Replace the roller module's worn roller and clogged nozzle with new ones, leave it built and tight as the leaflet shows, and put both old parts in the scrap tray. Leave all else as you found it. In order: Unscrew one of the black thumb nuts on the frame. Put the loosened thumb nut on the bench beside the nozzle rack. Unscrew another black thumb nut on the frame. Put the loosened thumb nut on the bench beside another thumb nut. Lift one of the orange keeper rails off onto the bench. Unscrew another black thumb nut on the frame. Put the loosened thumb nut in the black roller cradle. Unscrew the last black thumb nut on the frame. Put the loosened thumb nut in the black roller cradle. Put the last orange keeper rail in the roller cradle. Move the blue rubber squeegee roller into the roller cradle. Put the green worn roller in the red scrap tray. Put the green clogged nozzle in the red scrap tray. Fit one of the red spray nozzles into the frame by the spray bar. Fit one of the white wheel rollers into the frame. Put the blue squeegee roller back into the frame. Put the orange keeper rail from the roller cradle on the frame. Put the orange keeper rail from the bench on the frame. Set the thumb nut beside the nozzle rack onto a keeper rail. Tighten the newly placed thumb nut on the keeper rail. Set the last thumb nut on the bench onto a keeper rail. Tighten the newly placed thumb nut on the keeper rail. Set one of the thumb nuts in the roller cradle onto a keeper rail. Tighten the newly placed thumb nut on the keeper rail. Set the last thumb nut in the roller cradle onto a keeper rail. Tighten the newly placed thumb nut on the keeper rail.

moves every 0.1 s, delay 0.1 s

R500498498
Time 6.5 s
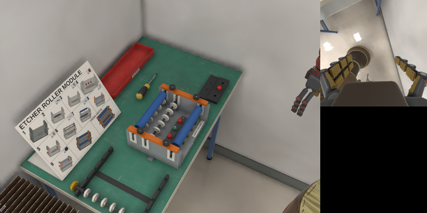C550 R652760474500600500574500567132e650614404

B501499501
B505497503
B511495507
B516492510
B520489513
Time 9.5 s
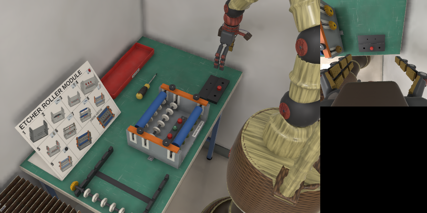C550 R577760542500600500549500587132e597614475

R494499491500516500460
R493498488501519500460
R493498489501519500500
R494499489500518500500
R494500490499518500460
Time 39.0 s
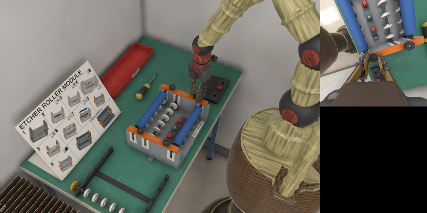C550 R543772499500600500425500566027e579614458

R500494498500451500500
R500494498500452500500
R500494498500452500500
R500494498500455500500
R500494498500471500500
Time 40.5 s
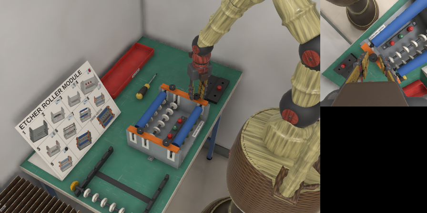C550 R542772499500600500405500469038e579614458

R501499499500554500500
R501499499500554501500
R501499500500553501500
R501498500500553500500
R501498499500554500500
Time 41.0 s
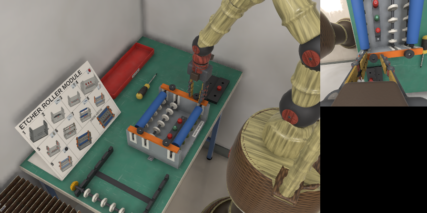C550 R542772499499600500423499564042e579614458

R501498499500554500500
R501499499500553500500
R501499500500553500500
R501499500500554500500
R501498499500554500500
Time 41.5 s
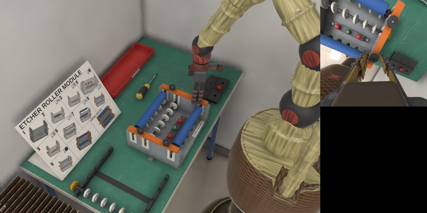C550 R543772499500600500513500599042e579614458

R501498499500553500500
R501498499500553500500
R501498500500553501500
R501499500500553501500
R501499499500554500500
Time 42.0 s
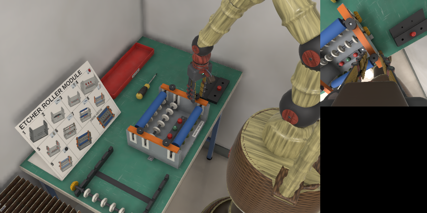C550 R542772498500600501591500542042e579614458

R501498499500554500500
R500498500500553500500
R501498500500553500500
R501499499500554500500
R501499499500554500500
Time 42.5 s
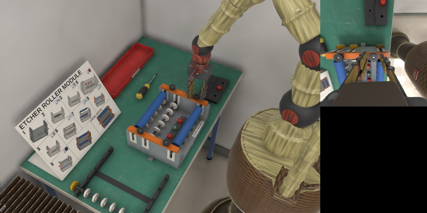C550 R542772499501600500584500445042e579614458

R501499499500553500500
R500498499500553500500
R500498499501554500500
R501498500501554500500
R501498499500550500500
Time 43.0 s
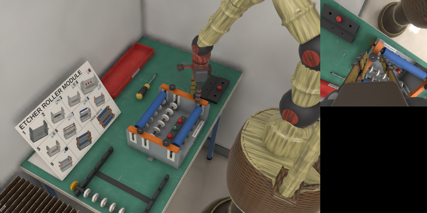C550 R542772499501600500507499400042e579614458

R501498499500531501500
hold
R501499500500501500500
R501499500500500500476
hold
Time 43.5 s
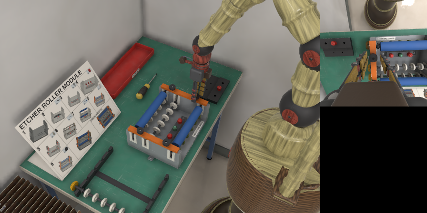C550 R542772499500600499451500413042e580614458

hold
R501498499
hold
hold
hold
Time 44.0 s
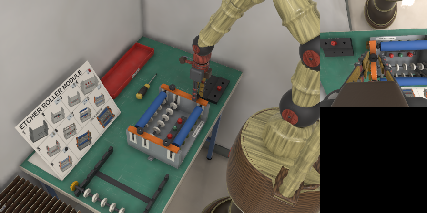C550 R542772499500600500451500413028e580614458

hold
hold
hold
hold
hold
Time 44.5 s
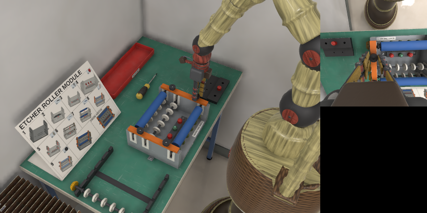C550 R542772499500600500451500413027e580614458

R500496499
R500494499500497500500
R500494499500480500500
R500494499500462500500e498498501
R500494499500454500500e498498502
R500494499500452500500e498498501
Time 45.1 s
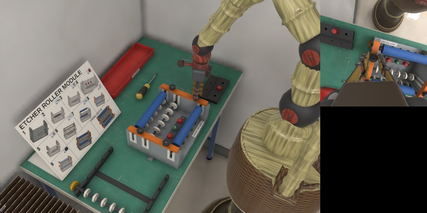C550 R542772499501600500487500401027e580614458

R500494499500452500500e499499500
R500494499500452500500e499499500
R500494499500453500500e499499500
R500494499500453500500
R500494499500452500500
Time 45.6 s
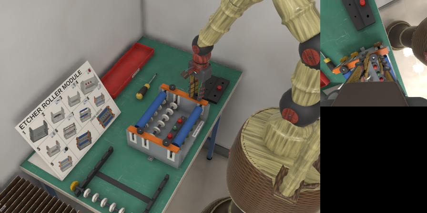C550 R542772499501600500570500428027e579613459

R500494499500452500500
R500494499500452500500
R500494499500452500500
R500494498500453500500
R500494498500453500500
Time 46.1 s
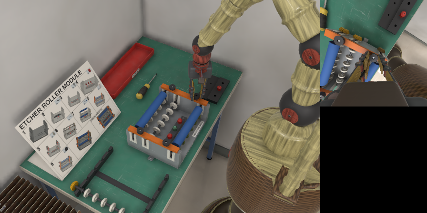C550 R543772499500600501599500511027e579613458

R500494498499452500500
R500494498500456500500
R500494498500473500500
R500494498500490500500
hold
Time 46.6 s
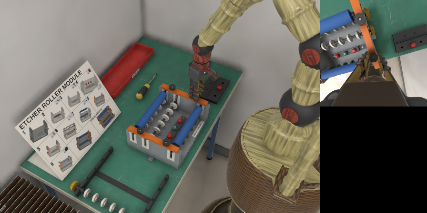C550 R543772499500600501571500571027e579613459

hold
R500494498500478500500
R500494498500456500500
R500494498500448500500
R500495498500448500500
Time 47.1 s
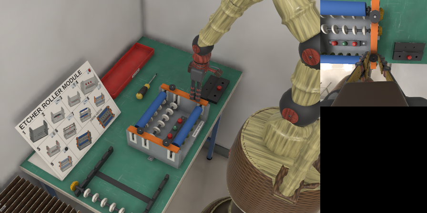C550 R543772499500600501534500594027e579613459

R500495498500448500500
R500495498500447500500
R500495498500447500500
R501495498500447500500
R501495498500447500500
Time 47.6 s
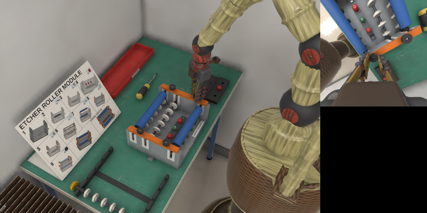C550 R543772499499600500439500579027e579613459

R501495498500448500500
R501495498500448500500
R501495498500447500500
R501495498500447500500
R501495498500451500500
